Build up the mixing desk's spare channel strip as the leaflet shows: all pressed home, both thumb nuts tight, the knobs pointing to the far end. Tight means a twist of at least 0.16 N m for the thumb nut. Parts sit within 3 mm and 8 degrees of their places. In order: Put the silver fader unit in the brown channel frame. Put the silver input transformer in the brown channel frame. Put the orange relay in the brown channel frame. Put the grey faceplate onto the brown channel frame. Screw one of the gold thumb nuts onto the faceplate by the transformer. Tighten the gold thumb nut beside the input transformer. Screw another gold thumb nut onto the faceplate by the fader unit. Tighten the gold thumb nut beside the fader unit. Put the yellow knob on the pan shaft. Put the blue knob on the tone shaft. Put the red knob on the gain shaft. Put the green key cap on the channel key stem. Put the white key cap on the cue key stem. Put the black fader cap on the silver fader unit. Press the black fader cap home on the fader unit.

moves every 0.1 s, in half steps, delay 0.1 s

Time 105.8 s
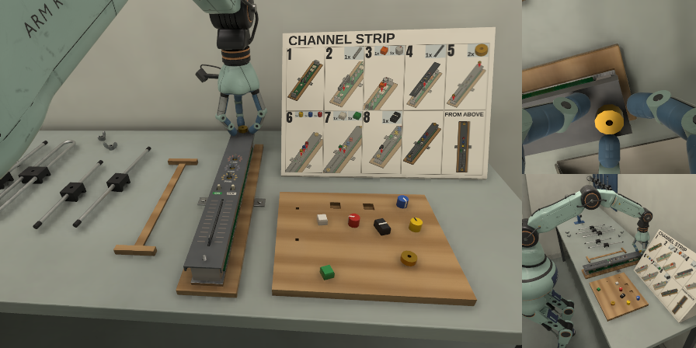C534 R485590424500600500571500570034t500475647i521512647m479513647e466493346

R500498500500402500500
R500500500500400500500
R500500500500402500500
R500500500500402500500
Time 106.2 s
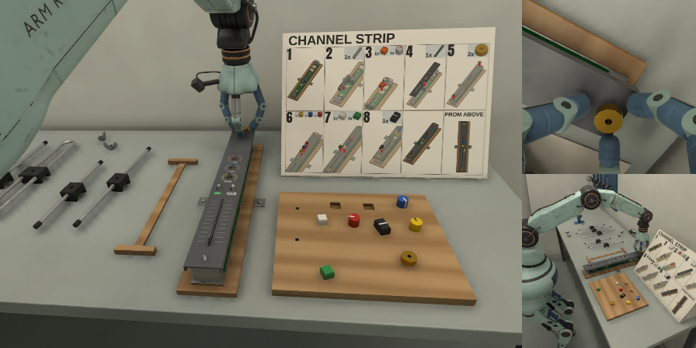C534 R485590424500600500496500600034t500475647i521512647m479513647e466493346

R501500502500400500500
R501500502500400500500
R500500500500400500500
R497500499500402500500
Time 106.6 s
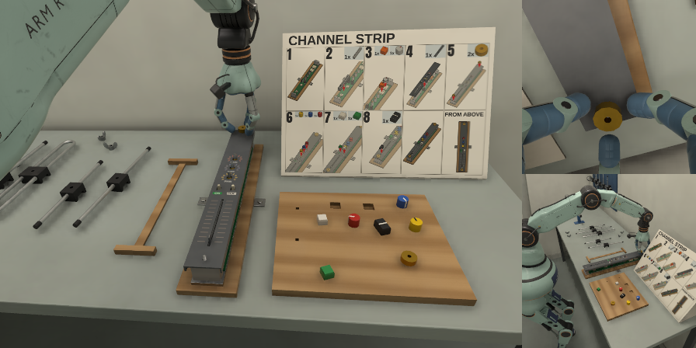C534 R485589424500600500429500571034t500475647i521512647m479513647e466494346

R497500499500400500500
R500500500500404500500
R500500500502416499500
R502502499502436499500
